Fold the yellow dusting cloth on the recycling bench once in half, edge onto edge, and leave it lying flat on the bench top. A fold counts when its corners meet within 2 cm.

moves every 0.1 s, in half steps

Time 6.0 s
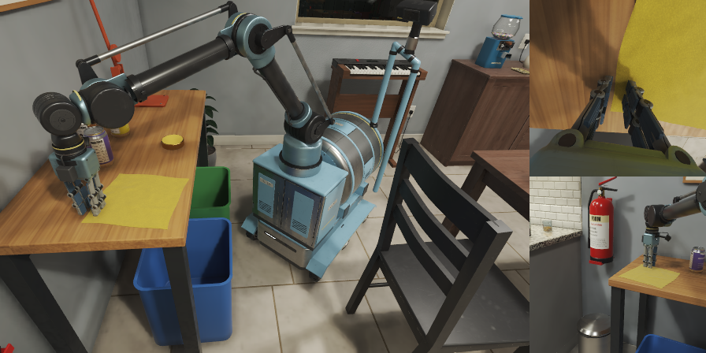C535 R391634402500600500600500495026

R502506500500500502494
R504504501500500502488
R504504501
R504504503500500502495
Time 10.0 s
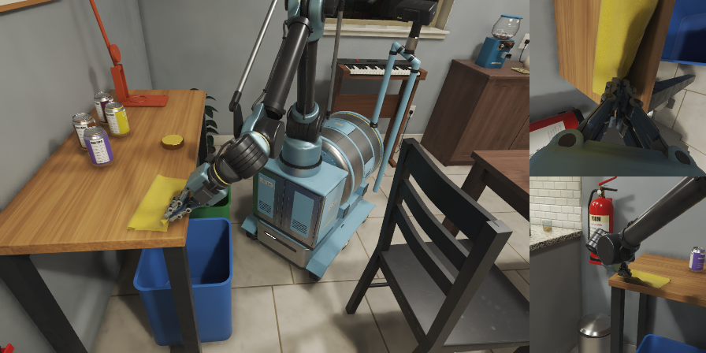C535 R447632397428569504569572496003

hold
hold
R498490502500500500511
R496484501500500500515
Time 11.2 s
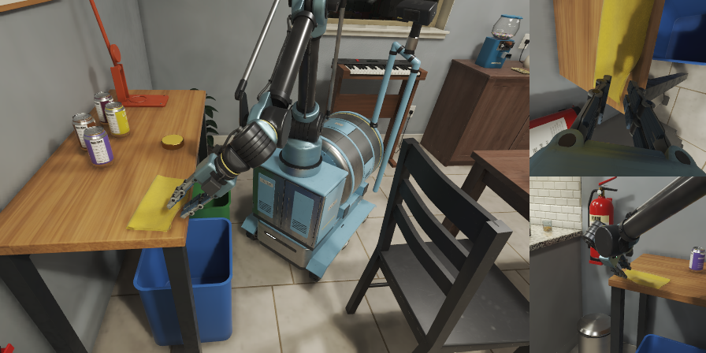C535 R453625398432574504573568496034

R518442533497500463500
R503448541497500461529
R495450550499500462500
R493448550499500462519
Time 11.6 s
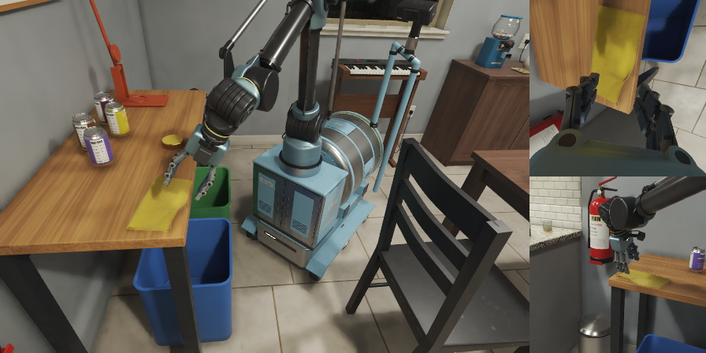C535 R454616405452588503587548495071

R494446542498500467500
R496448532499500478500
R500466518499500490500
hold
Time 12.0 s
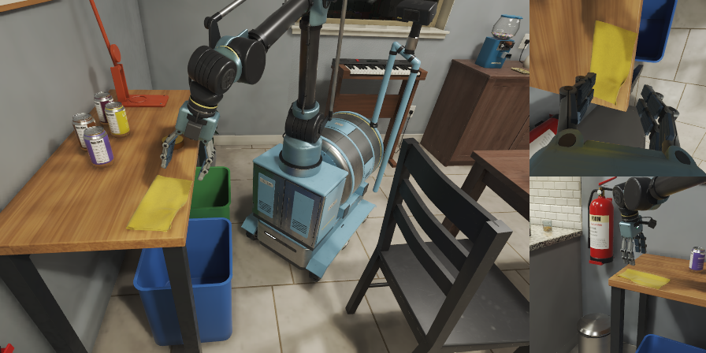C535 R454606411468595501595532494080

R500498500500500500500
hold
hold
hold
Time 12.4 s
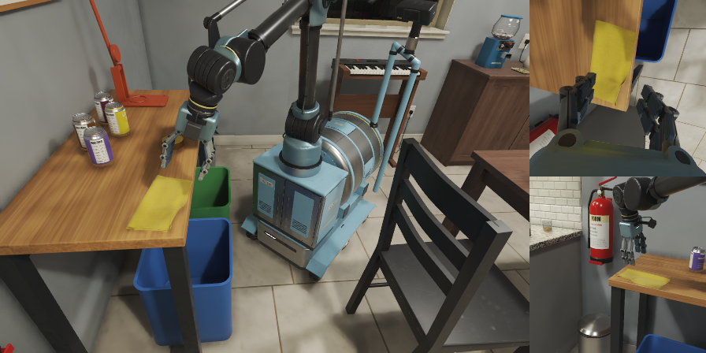C535 R453606411468595502595532495080

hold
hold
hold
hold
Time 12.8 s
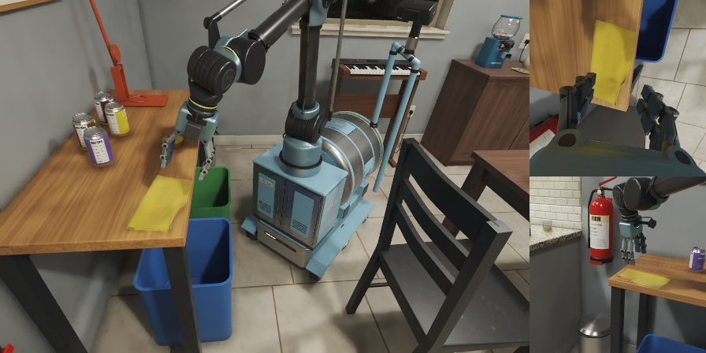C535 R453606411468595502595532494080

hold
hold
hold
hold
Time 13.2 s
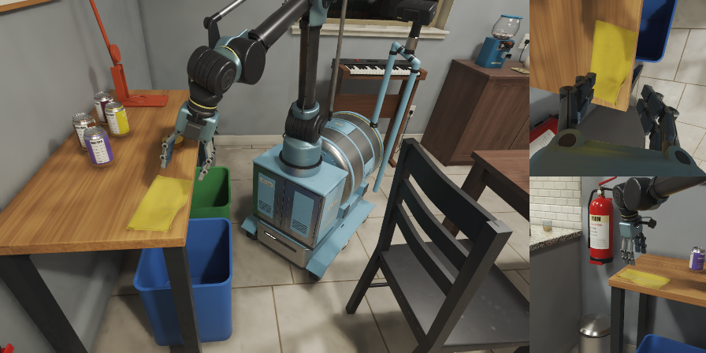C535 R453606411468595502595532494080

hold
hold
hold
hold
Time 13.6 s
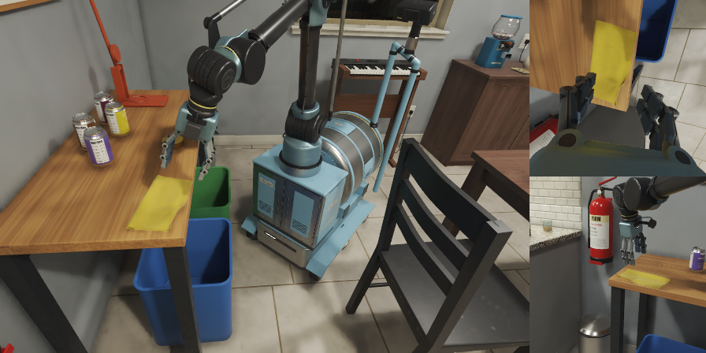C535 R453606411468595502595532494080

done
